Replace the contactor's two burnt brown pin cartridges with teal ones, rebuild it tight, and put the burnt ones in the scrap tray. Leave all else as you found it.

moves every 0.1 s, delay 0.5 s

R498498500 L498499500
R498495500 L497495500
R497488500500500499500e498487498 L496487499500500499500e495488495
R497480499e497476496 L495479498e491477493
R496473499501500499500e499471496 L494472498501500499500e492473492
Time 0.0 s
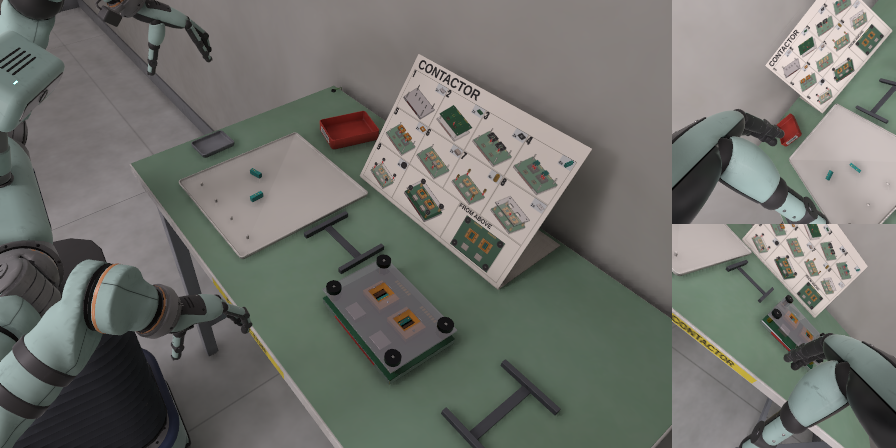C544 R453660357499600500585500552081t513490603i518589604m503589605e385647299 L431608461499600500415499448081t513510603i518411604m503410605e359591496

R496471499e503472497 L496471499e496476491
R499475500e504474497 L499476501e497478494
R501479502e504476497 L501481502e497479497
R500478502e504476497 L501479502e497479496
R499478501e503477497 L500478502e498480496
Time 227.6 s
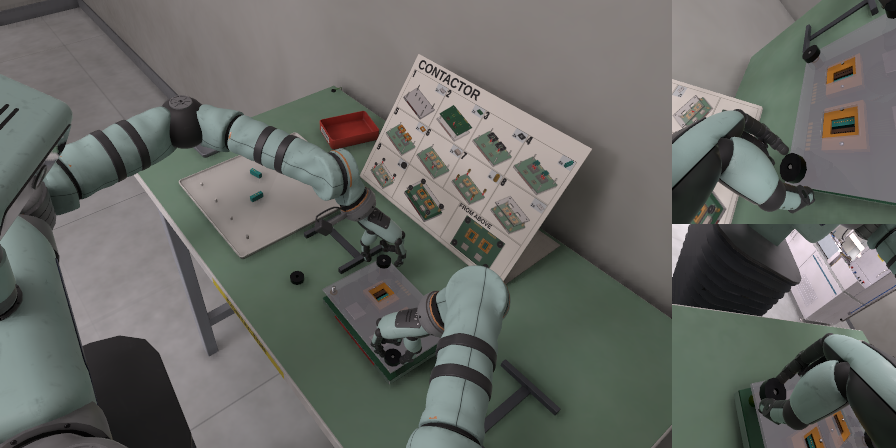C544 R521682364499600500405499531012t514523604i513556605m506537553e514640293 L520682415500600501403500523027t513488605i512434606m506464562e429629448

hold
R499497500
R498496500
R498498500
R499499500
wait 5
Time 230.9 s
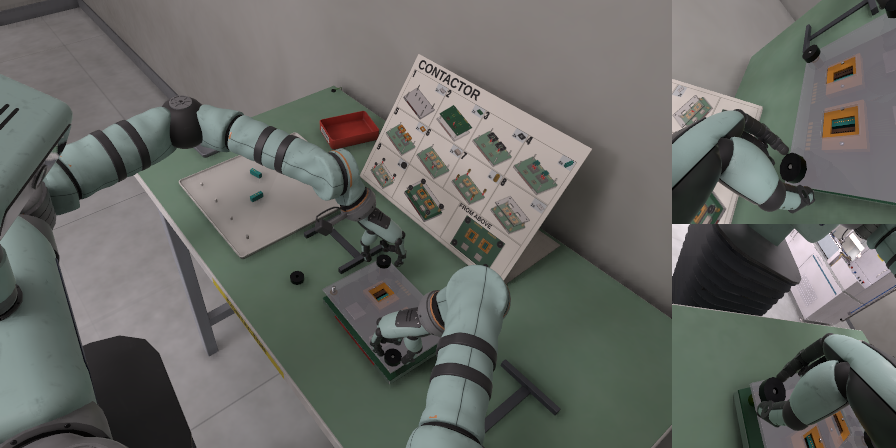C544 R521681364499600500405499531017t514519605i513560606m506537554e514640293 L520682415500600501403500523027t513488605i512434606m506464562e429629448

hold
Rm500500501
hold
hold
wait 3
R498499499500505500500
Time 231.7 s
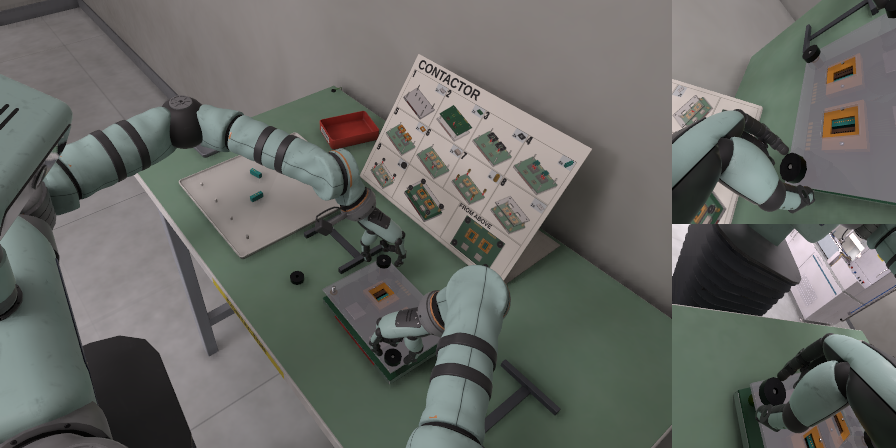C544 R521681364499600500405499531021t513516605i513562606m506537562e514640293 L520682415500600501403500523027t513488605i512434606m506464562e429629448

R498499499500517500500
R499498500500526500500
R499498499500529500500
R499498499500530500500
R499499499500531500500
R499499500501530500500
R498498500501530500500
R498498500500530500500
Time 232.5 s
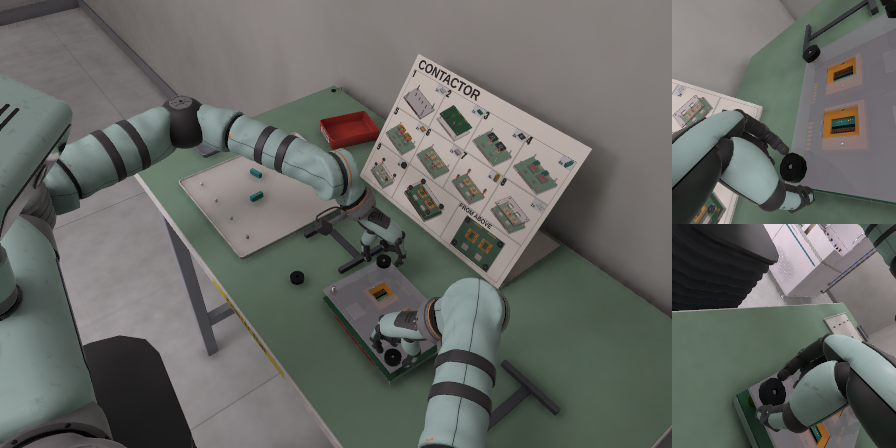C544 R521681364500600500417500556021t513516605i513562606m506537563e514641288 L520682415500600501403500523027t513488605i512434606m506464562e429629448

R499498500500525500500
R499498500501513500500
hold
R499499500
hold
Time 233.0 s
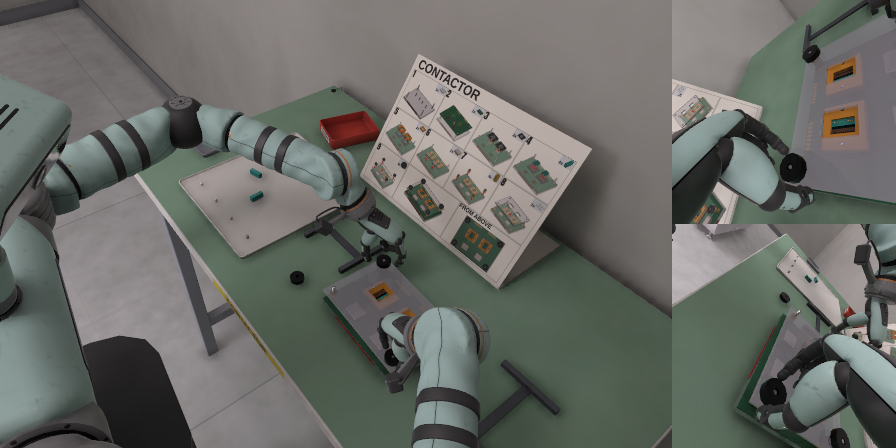C544 R521682364500600500463500593021t513516605i513562606m506537563e512640274 L520682415500600501403500523027t513488605i512434606m506464562e429629448

hold
hold
hold
Rt499505500i499495500
Ri499494500
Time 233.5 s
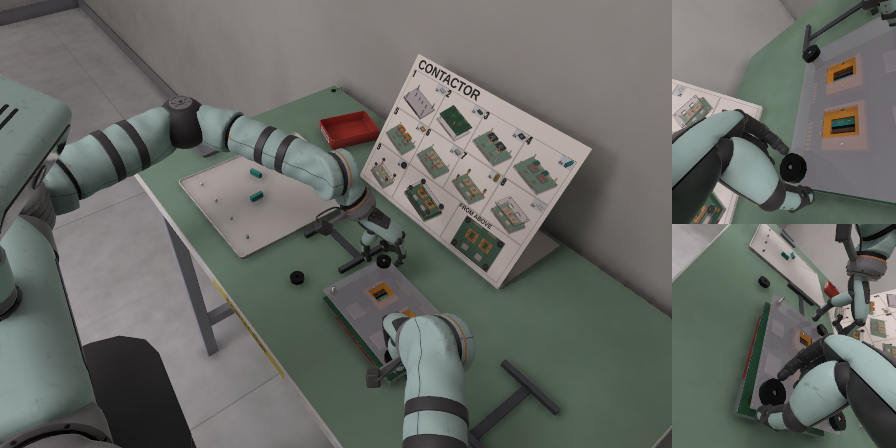C544 R521682364500600501479499598021t513516605i513562606m506537563e511639270 L520682415500600501403500523027t513488605i512434606m506464562e429629448

Rt500505500i500494500
Rt500505500i500493500
Rt500501500i500497500
Rt500505499i501493498m500500499
Rt501510497i502489496m500500497
Rt501514496i502485495
Rm500500497
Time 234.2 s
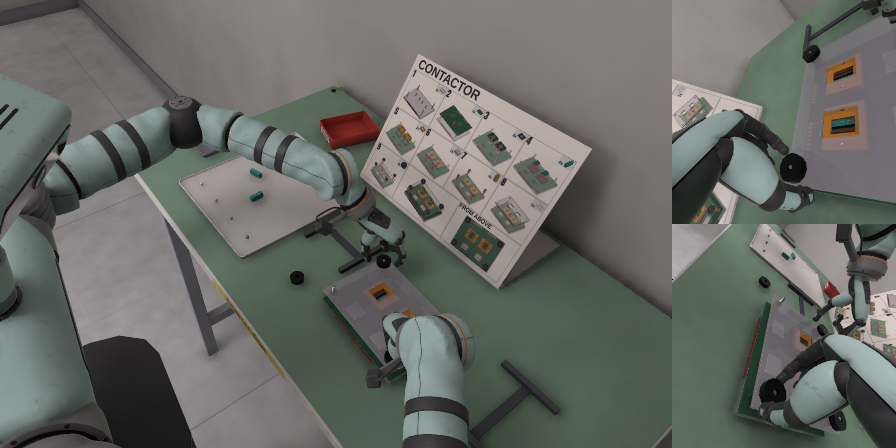C544 R521682364500600501479499598013t513521605i512557606m506537563e511639270 L520682415500600501403500523027t513488605i512434606m506464562e429629448

Rt501514496m500500497
hold
Rm500500497
hold
hold
Rm500500498
hold
hold
Rm500501498
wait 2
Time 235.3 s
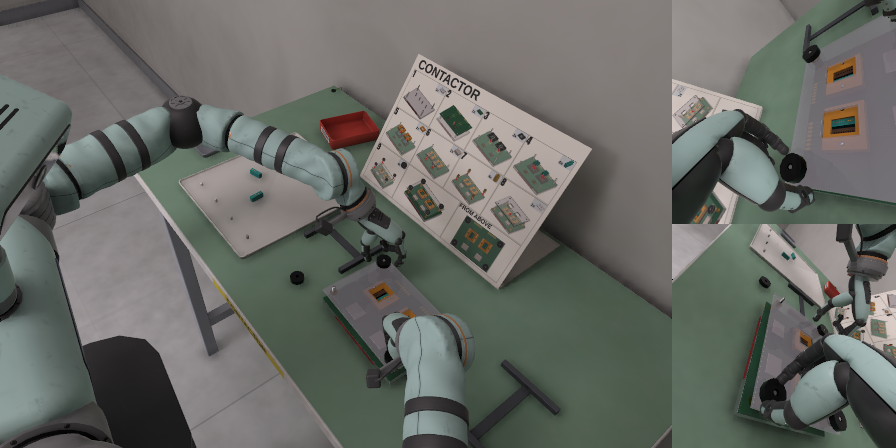C544 R521682364500600501479499598011t512522604i512555605m506537554e511639270 L520682415500600501403500523027t513488605i512434606m506464562e429629448

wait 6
R499498500500495500500
R499498499500483500500
R499498499500474500500
R499498500500471499500
R499498500500470499500
R498498500500470500500
R498498500499470500500
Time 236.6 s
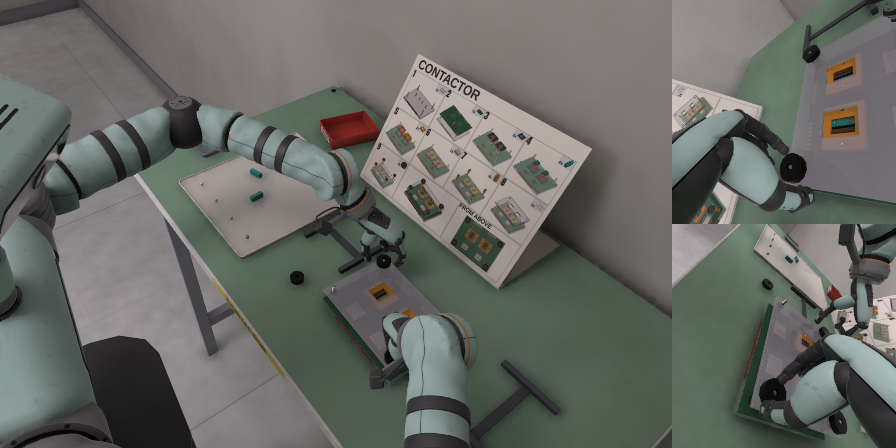C544 R521682364499600501472499596012t513522604i512556605m506538553e511639271 L520682415500600501403500523027t513488605i512434606m506464562e429629448

R499498500499470499500
R499498500500470499500
R498498500500475500500
R499498500499487500500
R499498500
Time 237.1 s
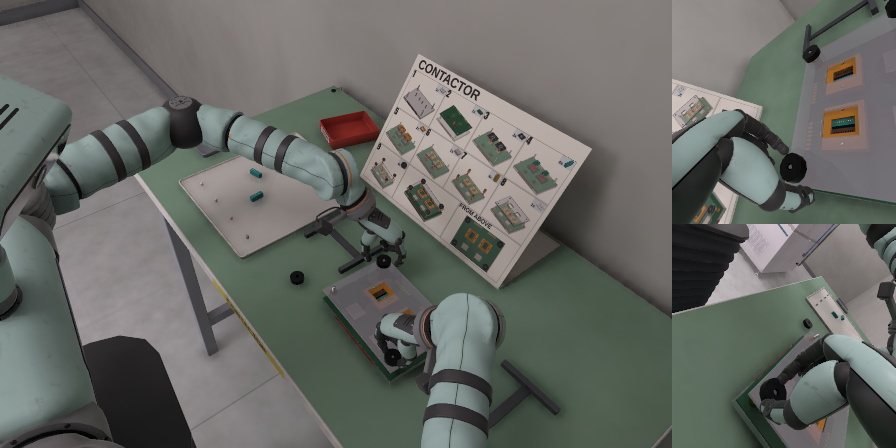C544 R521682364499600501425499566012t513523604i512556605m506538553e513642281 L520682415500600501403500523027t513488605i512434606m506464562e429629448

hold
Rt499513497i503485496
R499498500500500500500
hold
hold
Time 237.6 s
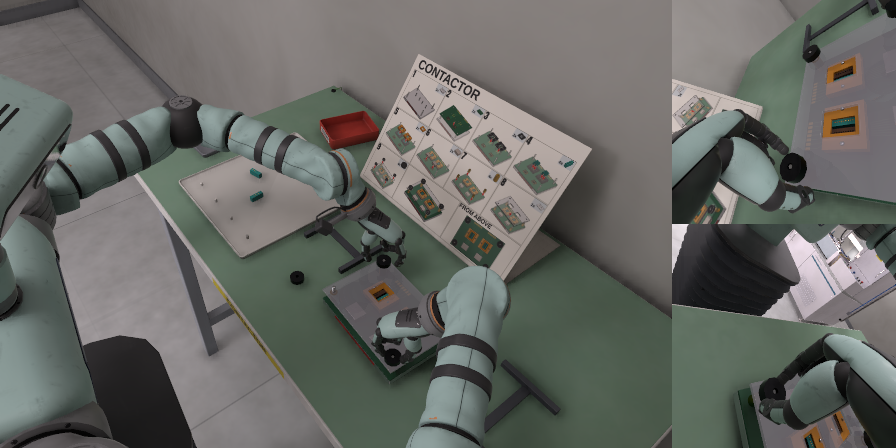C544 R521682364499600501405499531012t514522604i512556605m506538553e514641293 L520682415500600501403500523027t513488605i512434606m506464562e429629448

R498497499
hold
R499497500
hold
R498498499
